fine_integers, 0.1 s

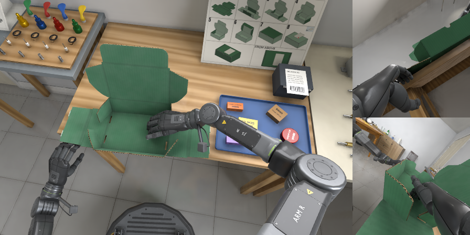R 436 -75 803, -2 37 -93, 7 93 37, 0, tips 56 104 74, 21 89 126, 4 88 125, -13 91 122, -32 97 106. L 381 238 756, 89 -29 -35, -33 11 -94, 55, tips 15 -12 124, 21 -82 125, 4 -81 125, -13 -82 122, -27 -85 109. Base. Camera 134 -151 1528, 46 3 -89, 4 -100 -1
43566,-7525,80342,-1052,-30542,-5817,0,5581,10383,7430,2148,8861,12583,352,8837,12485,-1284,9069,12157,-3224,9747,10607,38092,23816,75588,-12561,17377,-12068,5485,1492,-1195,12418,2101,-8221,12538,396,-8139,12549,-1267,-8245,12154,-2742,-8463,10897,0,0,0

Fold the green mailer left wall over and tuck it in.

43476,-7519,79733,-1063,-30211,-5836,4,5593,10404,7438,2144,8893,12581,368,8784,12486,-1284,9136,12169,-3252,9865,10497,38080,23926,78100,-12547,18313,-11835,5505,1498,-1205,12420,2089,-8221,12519,401,-8172,12542,-1264,-8198,12155,-2783,-8473,10875,7,-10,-1
